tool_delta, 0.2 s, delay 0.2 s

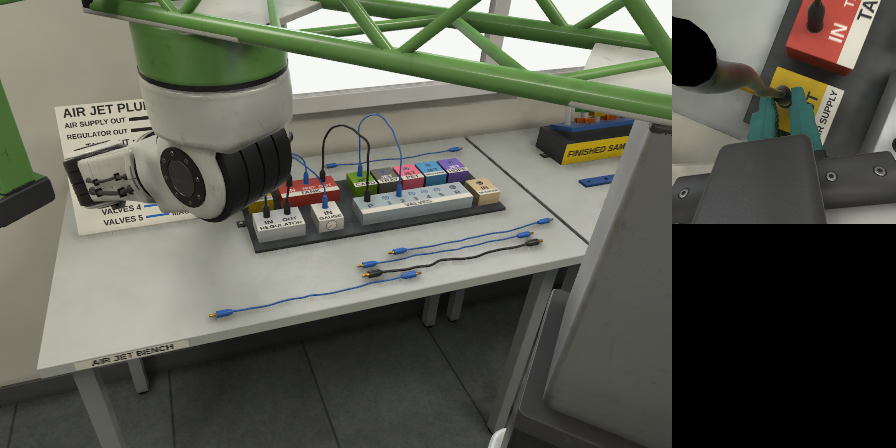R -194 675 1147, 41 79 46, 74 0 -67, 15. Base. Camera 755, 1 57 82, 100 -2 0

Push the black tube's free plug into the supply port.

R493500509500500500485 B500500500
